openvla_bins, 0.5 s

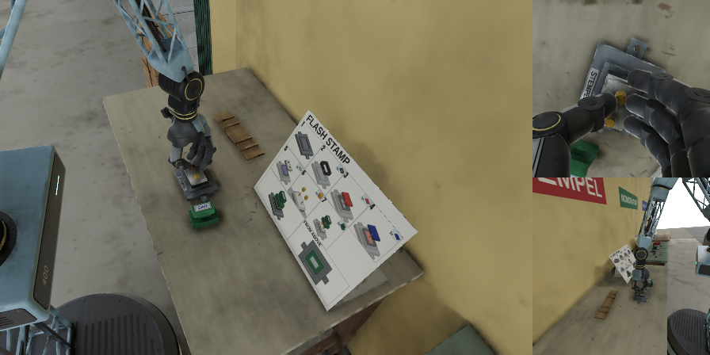R -223 -46 1016, -7 66 75, 67 -52 53, 8, tips 0 -17 174, 30 15 177, 0 15 177, -30 14 177. Base. Camera 1616, 8 -66 -75

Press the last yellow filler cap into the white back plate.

128 130 131 128 128 128 9 128 129 128 128 129 128 128 128 128 128 128 128 128 128 128
